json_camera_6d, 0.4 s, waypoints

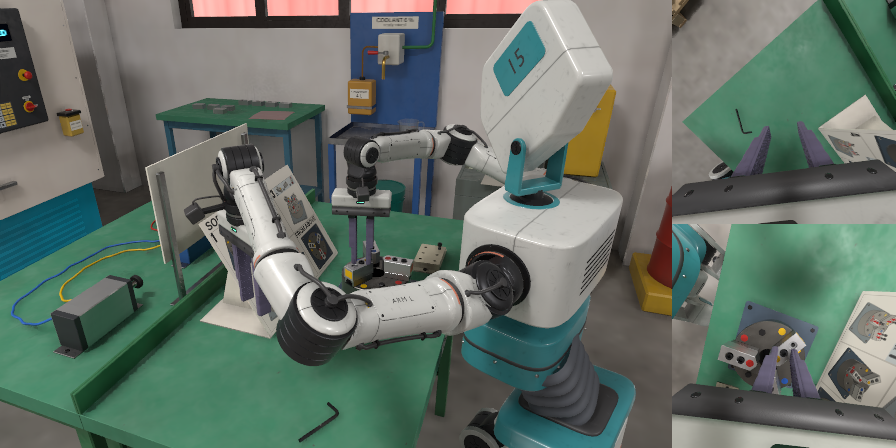R 61 80 1147, 2 91 42, -99 -5 16, 22. L -148 139 884, 2 90 43, -63 -32 71, 50. Base. Camera 697, -2 -91 -42
{"right": {"position": [0.061, 0.080, 1.147], "rotation": [-0.165, 0.421, -0.892, -0.986, -0.051, 0.159], "gripper": 0.022}, "left": {"position": [-0.148, 0.139, 0.884], "rotation": [-0.779, 0.282, -0.560, -0.627, -0.319, 0.711], "gripper": 0.050}, "base": [0.000, 0.000, 0.000]}

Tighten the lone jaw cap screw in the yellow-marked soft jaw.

{"right": {"position": [0.061, 0.080, 1.147], "rotation": [0.667, 0.302, -0.681, -0.745, 0.298, -0.597], "gripper": 0.023}, "left": {"position": [-0.148, 0.139, 0.884], "rotation": [-0.779, 0.283, -0.560, -0.627, -0.319, 0.711], "gripper": 0.050}, "base": [0.000, 0.000, 0.000]}
